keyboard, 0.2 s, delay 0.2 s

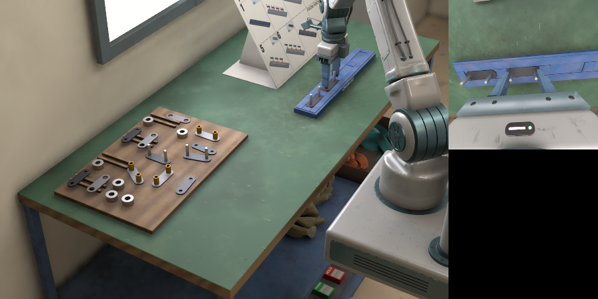R 288 1011 1780, 1 100 0, 53 0 85, 58. Base. Camera 1058, -1 58 82, 100 2 0

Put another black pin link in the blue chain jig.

> z12
